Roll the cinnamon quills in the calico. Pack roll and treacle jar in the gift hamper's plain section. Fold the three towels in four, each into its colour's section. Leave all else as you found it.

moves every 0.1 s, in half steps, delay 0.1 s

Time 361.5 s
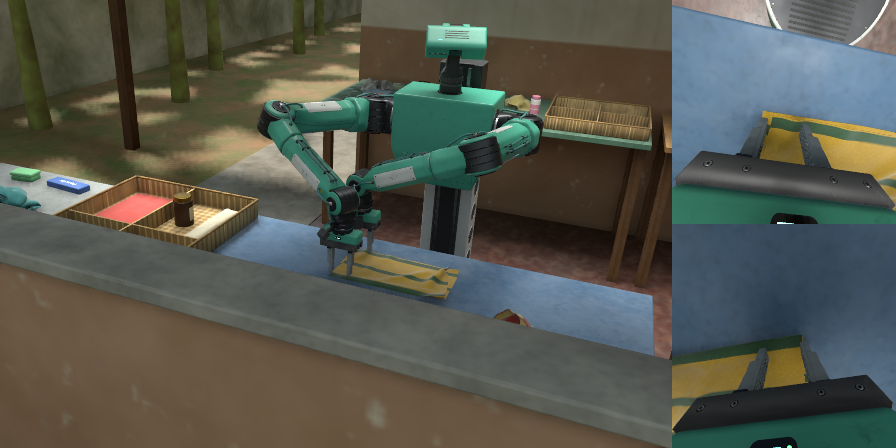C524 R509722657500600500408500540045e459631728 L525723695504600499592496460045e598631656

R502508502 L502508500
hold
R502500500
hold
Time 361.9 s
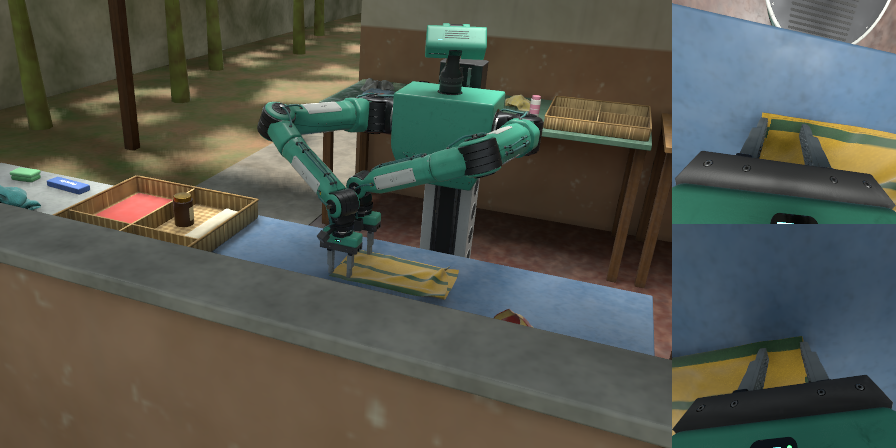C524 R509724657500600500408500540045e459632727 L525724695503600499592496460045e598632656

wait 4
R504496501
hold
hold
hold
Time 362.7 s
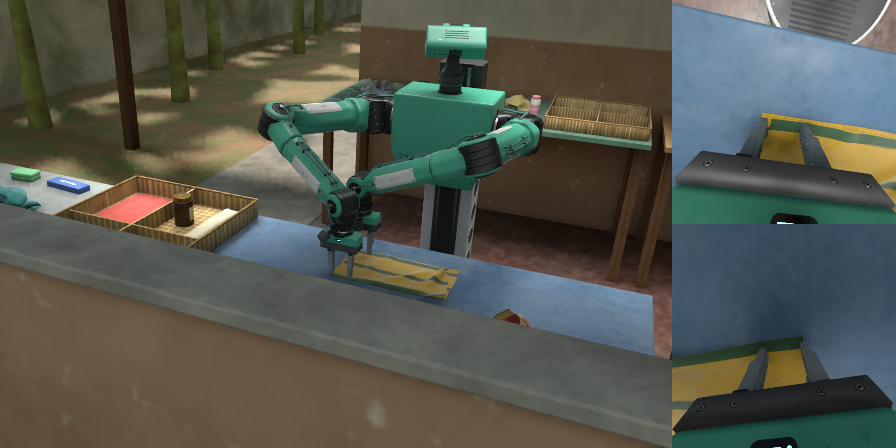C524 R509724657500600500408500540045e459632727 L525724695503600499592496460045e598632656

R502500500 L502502502
R502504500
R502506502 L502504502
R500506502
R500508502 L502506500
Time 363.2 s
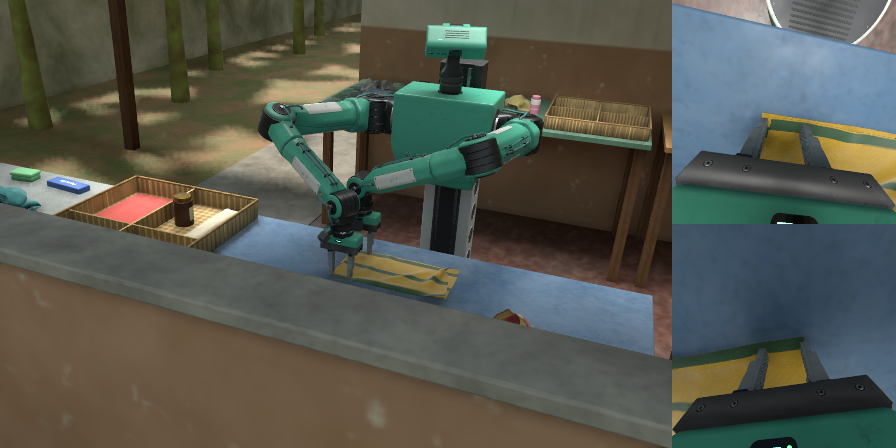C524 R509724657499600500408500540045e460632727 L525724695503600499592497460045e598632656

hold
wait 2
R502506502
hold
R502506502500500500495 L504506501500500498495
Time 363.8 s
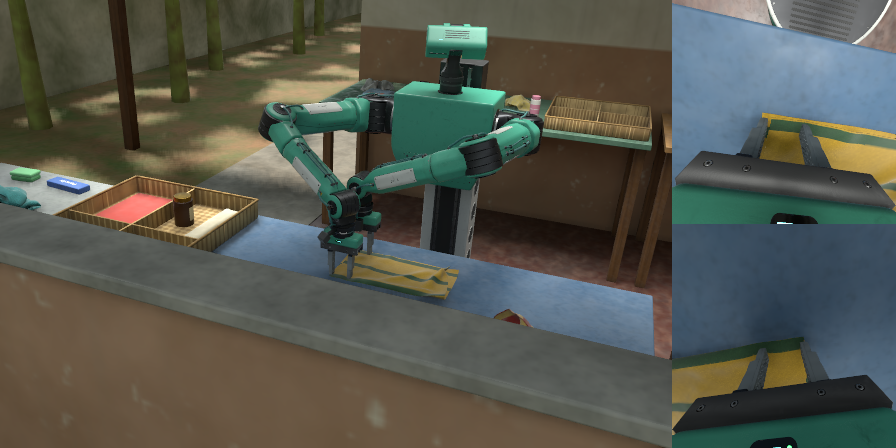C524 R509724657499600500408499540045e460632727 L525724695503600499592497460045e599632655

R504506501 L506506499
R506506501500500500495 L508504498500500500495
R508506498 L508504498
R508506498500498500495 L508506498500500498496
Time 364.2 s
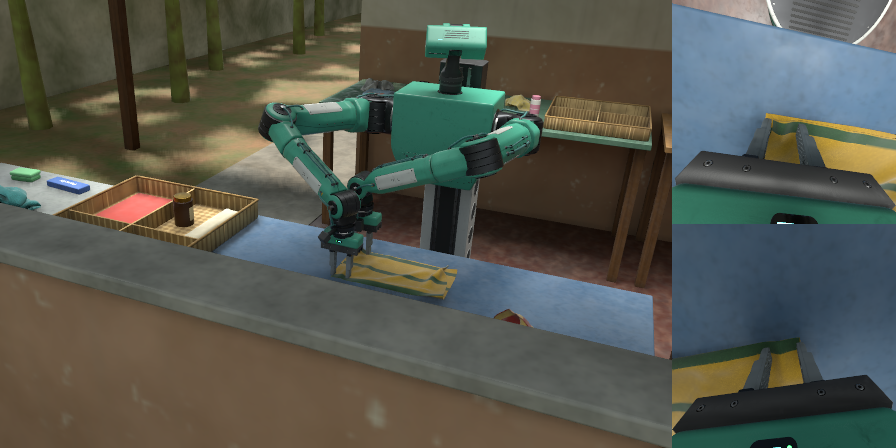C524 R509724657499600500408499540035e460632726 L525724694502600499592498460035e599632655

R508506500 L510506498
R508506500500500498495 L510506498500500498495
R508506500 L510504498
R508506500502500500496 L510506498500500500495
